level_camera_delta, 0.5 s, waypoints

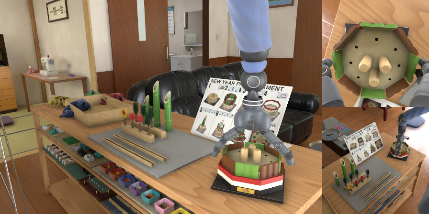R 279 400 802, 1 100 -1, -90 1 43, 152, tips 0 -117 158, 15 116 161, -15 117 161. Camera 476, -1 25 97, 100 4 0

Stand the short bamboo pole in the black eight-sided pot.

R484402528500497500499t500512510i500487509m500488508
